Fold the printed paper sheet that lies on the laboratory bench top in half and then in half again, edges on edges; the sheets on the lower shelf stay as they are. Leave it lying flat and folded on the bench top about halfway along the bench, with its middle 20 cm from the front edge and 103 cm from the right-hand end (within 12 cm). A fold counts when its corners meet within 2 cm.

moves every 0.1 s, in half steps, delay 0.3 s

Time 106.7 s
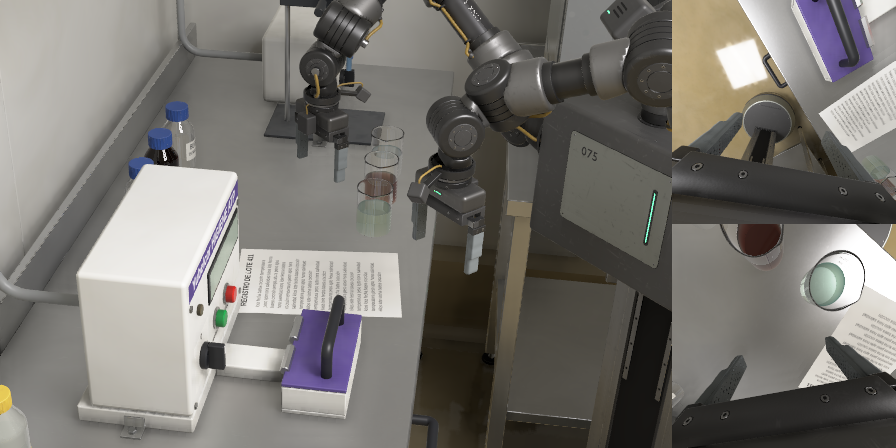C531 R502753728500600500560500420110e545657767 L551731617500600500440500580110e617642602

hold
R500504484500492500500
R500512459500480500500
R498520439500470500500
R498522431500468500500
R498520431500468500500
R498520433500468500500
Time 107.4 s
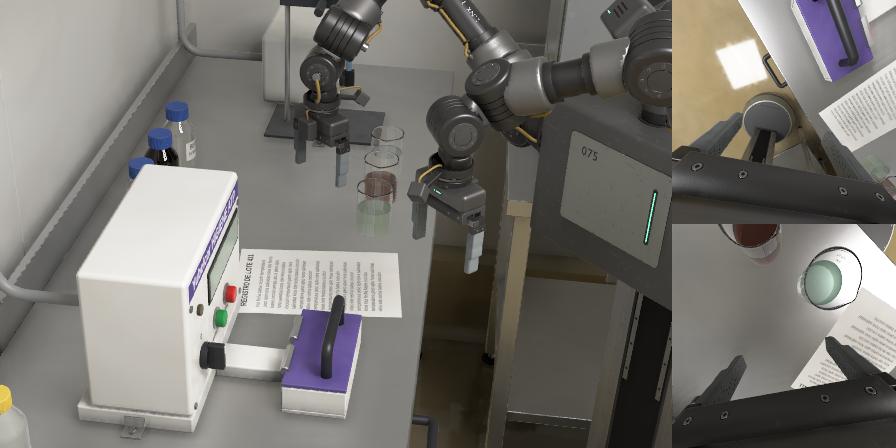C531 R502755723500600500567500426110e542656764 L551731618500600500440500580110e617642602

R499520434498468500500
R499520434498468500500e465514455
R498520433498466500500e461520458
R497522435500468500500e459526458
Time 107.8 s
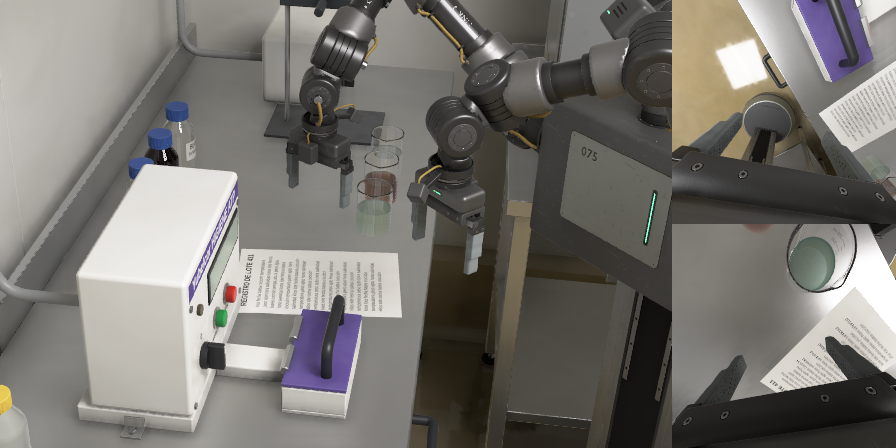C531 R502759709500600501582500443110e535656753 L551731617500600500440500580110e617642602

R497522435500468500500e463526455
R499522434500468500500e463530455
R498518433498468500500e466526453
R499518434498468500500e468528452
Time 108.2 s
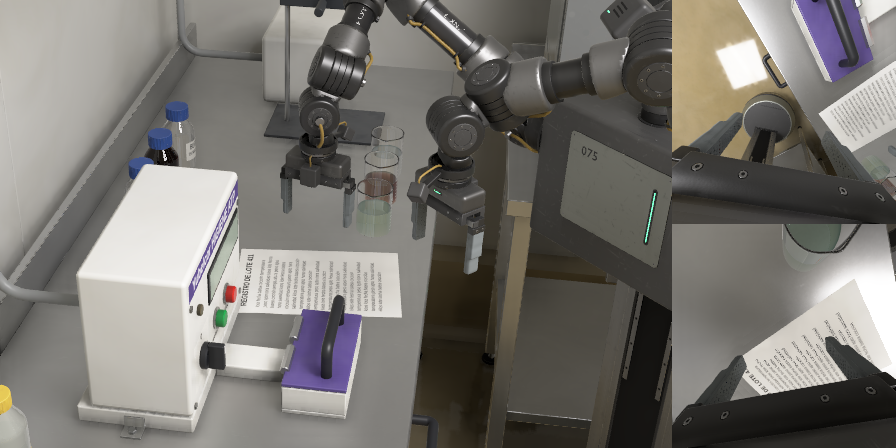C531 R501764696500600501593500463110e527659744 L551731618500600500440500580110e617642602

R499520434498468500500e471526449 L502500500
R498522433500468500500e471532449
R498516449500476500500e479526462
R500508475
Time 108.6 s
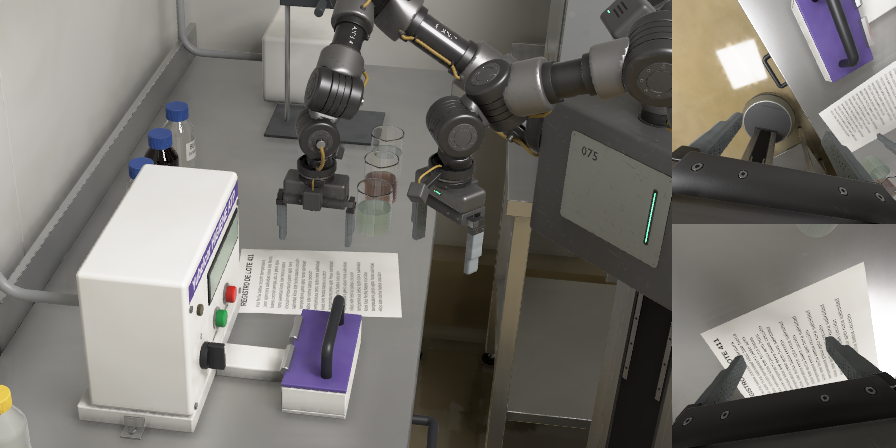C531 R501768682500600500599500485110e520664734 L551731617500600500440500580110e617642602

hold
R502498501498500500500
hold
R502506500
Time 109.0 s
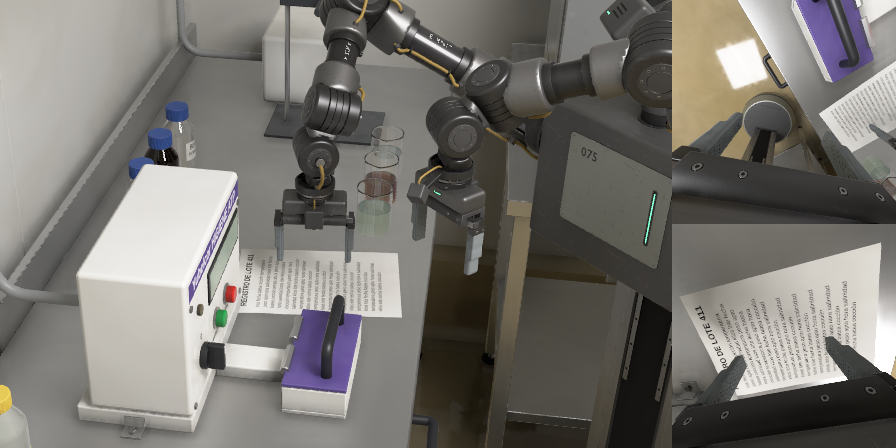C531 R500771674500600501600500498110e516669726 L551731617500600500440500580110e617642602

R508534498
R514556497500502500500
R510556498
R504540499
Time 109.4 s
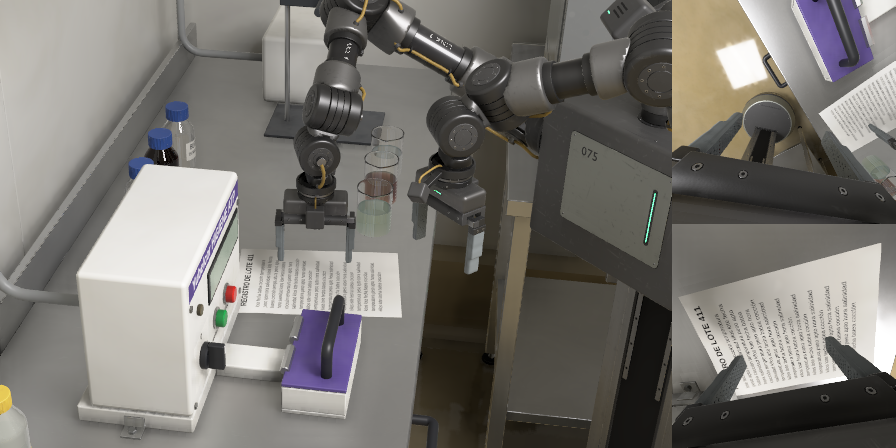C531 R501772674500600500600500499110e516669726 L551731617500600500440500580110e617642602

R502532500
R502526500
R502518500
R502518501
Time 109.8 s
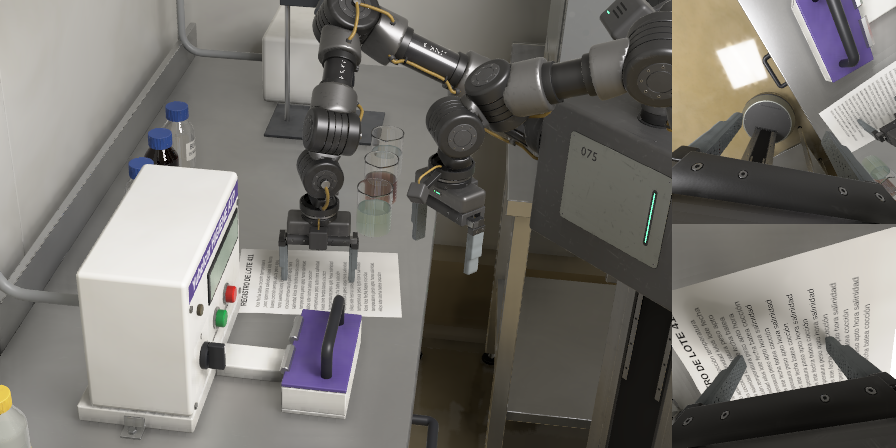C531 R502781674500600500600500498110e512675723 L551731617500600500440500580110e617642602

R508518506
R513518511
R520518516
R523518519
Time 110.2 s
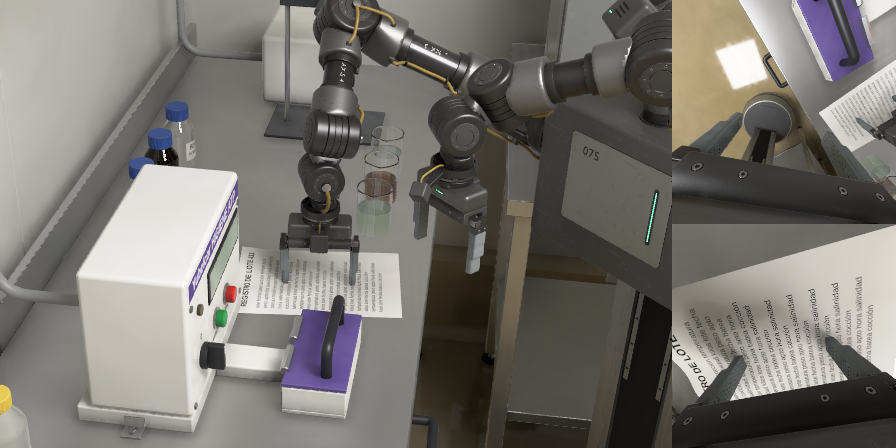C531 R503783673500600500600500498110e512676723 L552731617500600500440500580110e617642602

R524518521
R521518520
L496500501
R504518509
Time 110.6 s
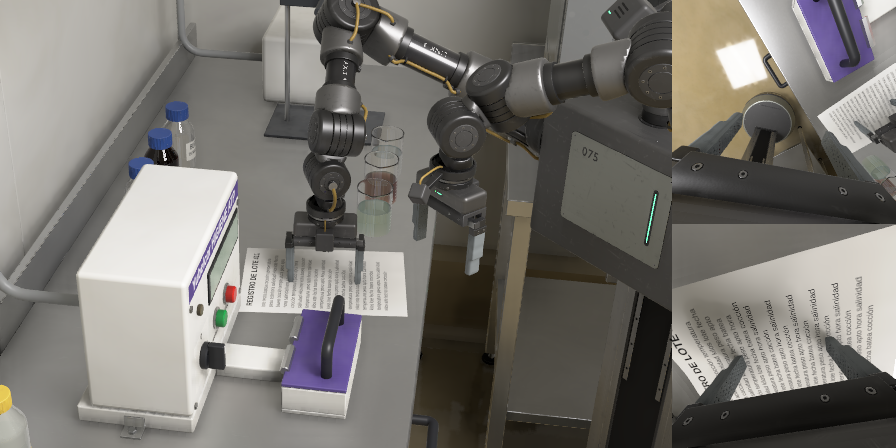C531 R506783675500600499600500497110e512676725 L552731617500600500440500580110e617642602

hold
hold
R502518508502500500460
R502518508502500500490
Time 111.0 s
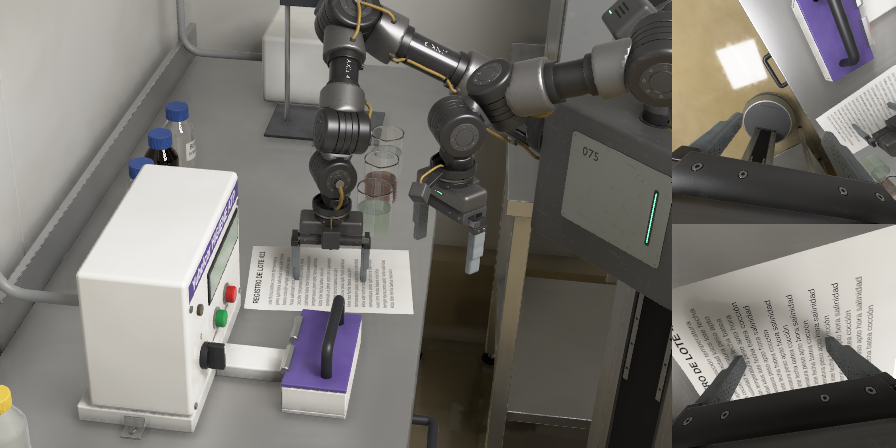C531 R508783676500600499600500498110e512676726 L552731617500600500440500580110e617642602

R501518506502500500490
R499518506500500500490
R499518504500500500490
R499518504500500500490
R499518504502500500490
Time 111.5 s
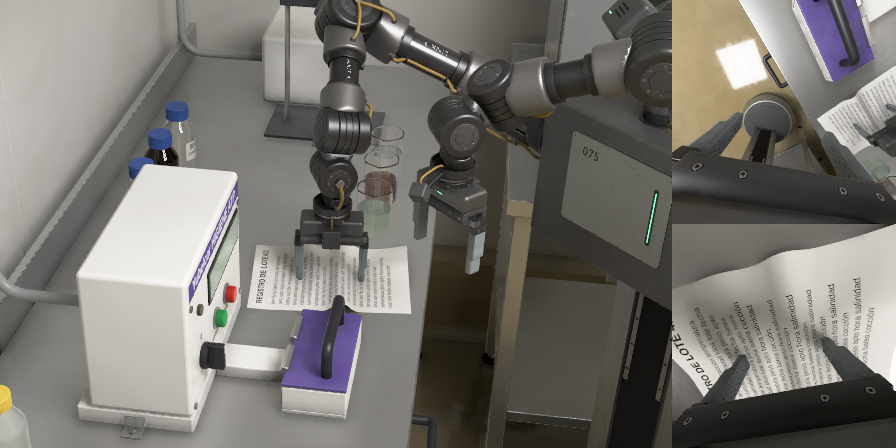C531 R508783677500600500600500497098e512676726 L552731617500600500440500580110e617642602

R499518504502500500490
hold
R497518505500500500490
R497518505500500500490
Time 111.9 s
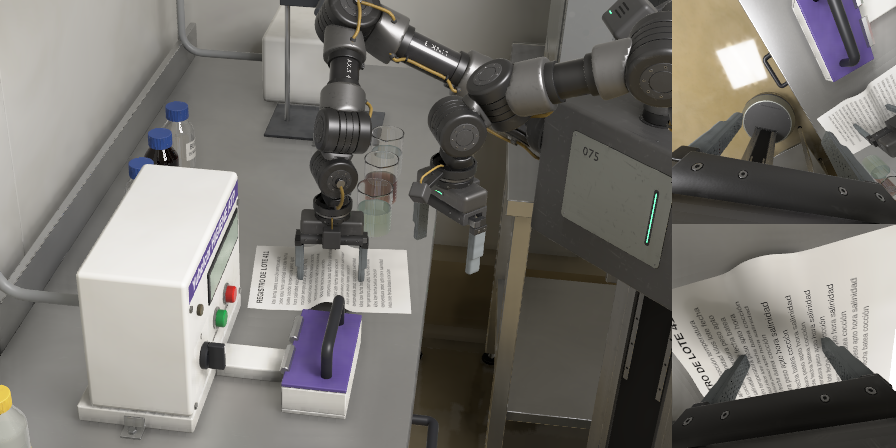C531 R508783677500600500600500497099e512676726 L552731617500600500440500580110e617642602

R499518504500500500490
R499518504502500500490
R497518505502500500490
R497518505500500500490
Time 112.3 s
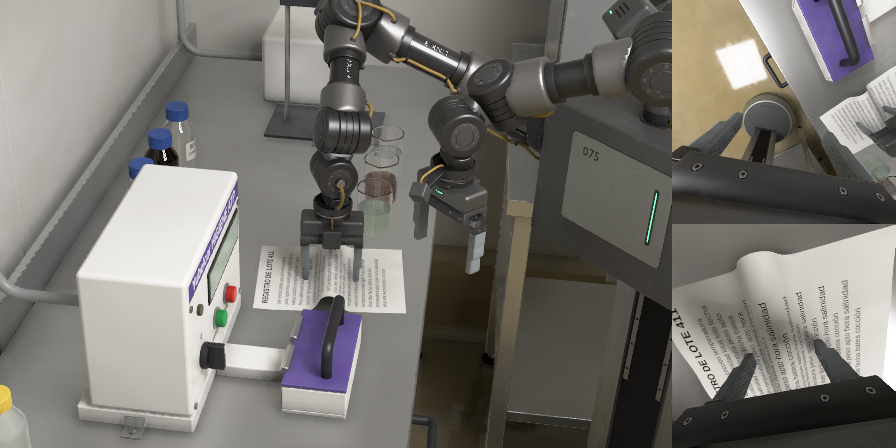C531 R508783677500600500600500498081e512676726 L552731617500600500440500580110e617642602

R497518505500500500490
R499518504500500500490
R499518502502500500490
R499518502500500500490
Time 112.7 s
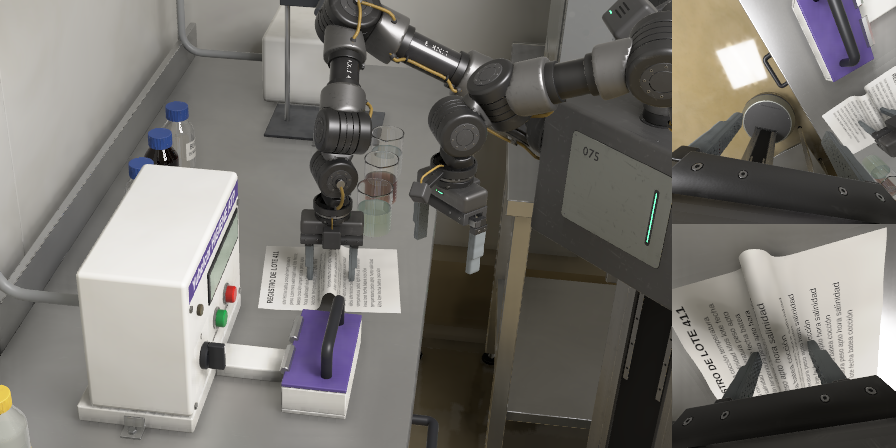C531 R508783677500600500600500498061e512676726 L552731617500600500440500580110e617642602

R499518502500500500490
R497518505500500500490
R497518505502500500490
R497518505502500500497
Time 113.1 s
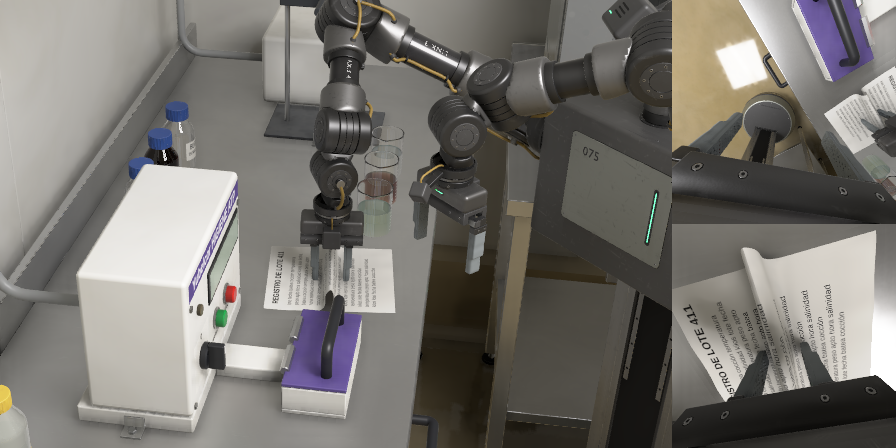C531 R508783677500600500600500498045e512676726 L552731617500600500440500580110e617642602

hold
R499518504500500500492
R499510504
R499496504500500500490
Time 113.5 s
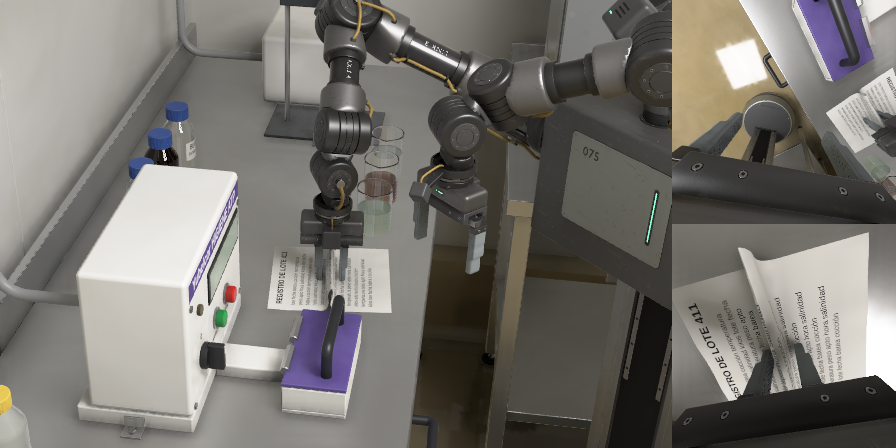C531 R508783677500600500600500498030e512676726 L552731617500600500440500580110e617642602

R499486502
R500478500500500500496
R502476500
R500478500
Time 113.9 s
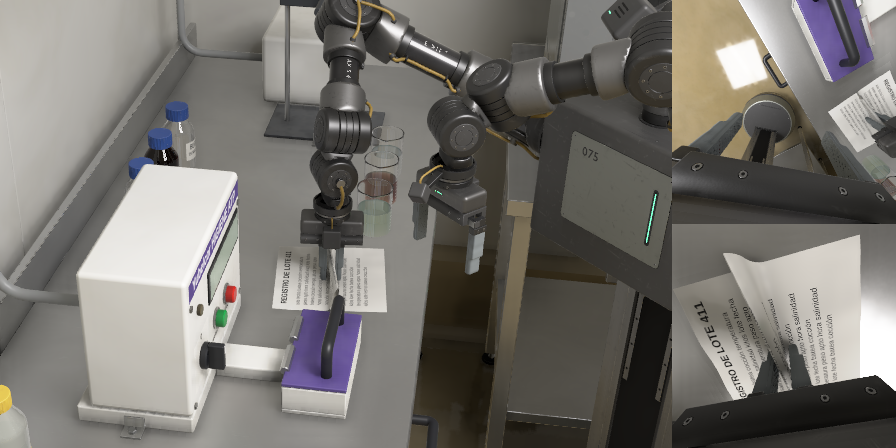C531 R508782677500600500600500498012e513675726 L551731617500600500440500580110e617642602

R500486500
hold
R500500500
R500500500500500500493
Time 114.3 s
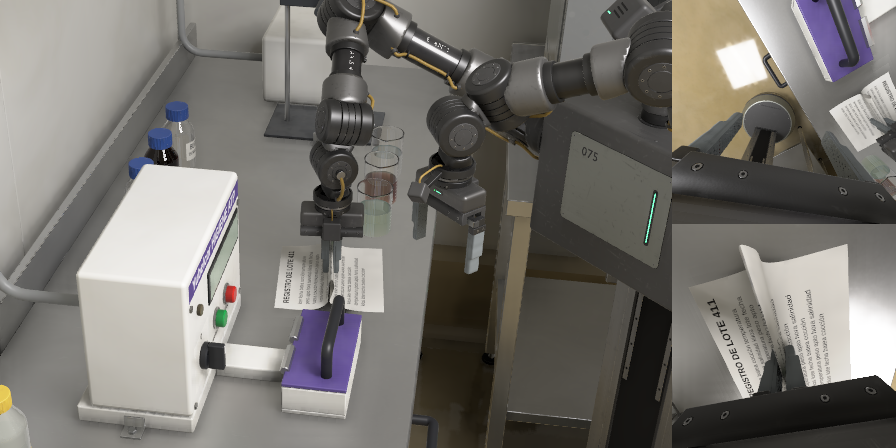C531 R508778677500600500600500498007e514672728 L551731617500600500440500580110e617642602

hold
hold
R500500500
hold
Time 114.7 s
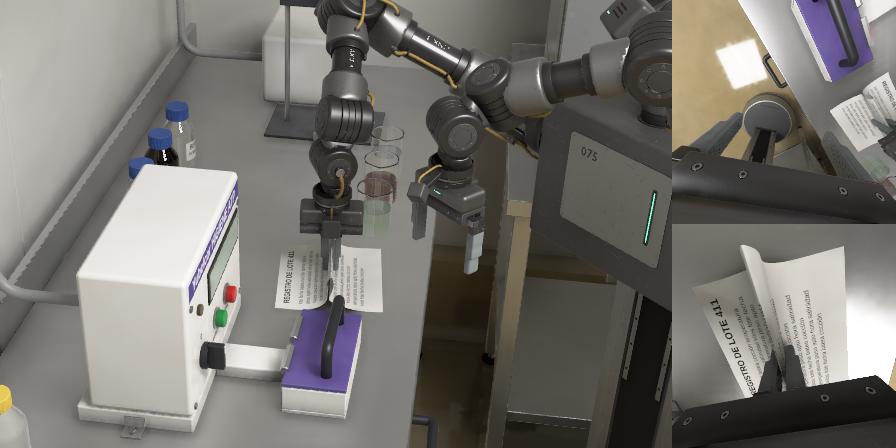C531 R508777677500600500600500498007e515672728 L551731617500600500440500580110e617642602

R500476500500490500500
R500440500500476500500e520470516
R502414500500466502500
R502412500500464502500
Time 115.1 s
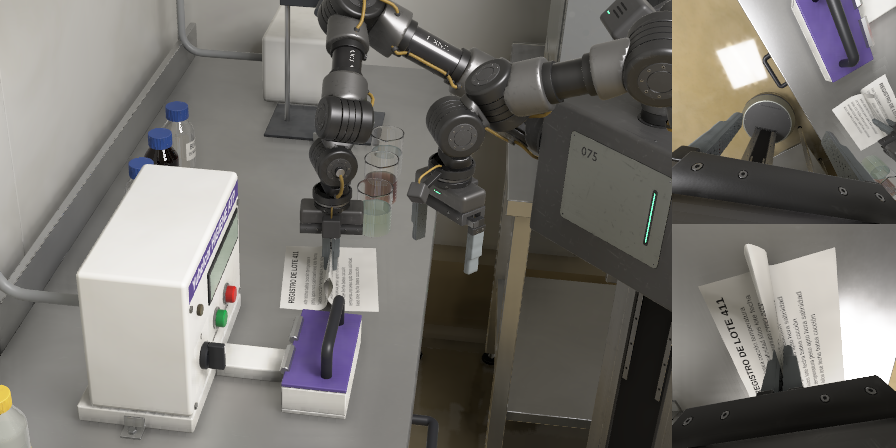C531 R508777677500600500600500498002e515672728 L551731617500600500440500580110e617642602

R501426496499464504500
R498446490498464509500e519476512
R495470489497464513500e503498514
R495488487494466516500e497508515
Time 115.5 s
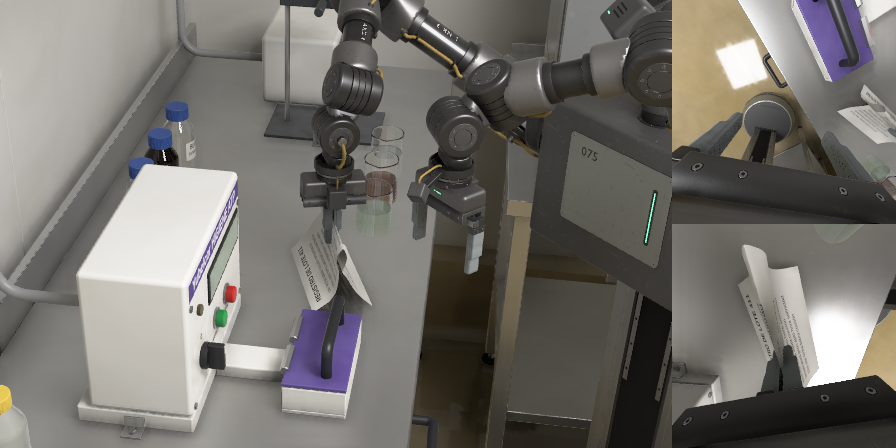C531 R508763677499600500598501518002e520664732 L551731617500600500440500580110e617642602

R496498484492466518500e497508515
R496500482490466519500
R496500482488466519500
R496498482488468517500
